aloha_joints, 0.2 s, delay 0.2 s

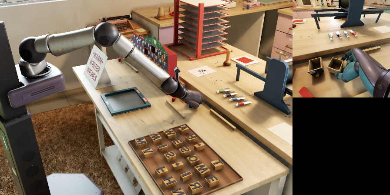R joints 53 77 12 58 -107 -19 124, 637 -442 29, 45 36 -82, 63 -78 0, 25, tips 15 19 124, 15 73 125, 7 44 63, -10 42 57, -22 41 51. Torso joints 745. Base. Camera -396 -1256 788, 58 66 -49, 74 -67 -3
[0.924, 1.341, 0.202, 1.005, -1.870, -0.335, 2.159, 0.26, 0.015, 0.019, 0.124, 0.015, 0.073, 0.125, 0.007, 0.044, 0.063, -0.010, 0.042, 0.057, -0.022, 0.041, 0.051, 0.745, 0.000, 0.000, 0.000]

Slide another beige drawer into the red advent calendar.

[0.847, 1.281, 0.048, 1.049, -1.706, -0.403, 2.135, 0.10, 0.016, 0.030, 0.122, 0.016, 0.061, 0.123, 0.007, 0.045, 0.063, -0.010, 0.042, 0.056, -0.021, 0.041, 0.051, 0.744, 0.000, 0.000, 0.000]
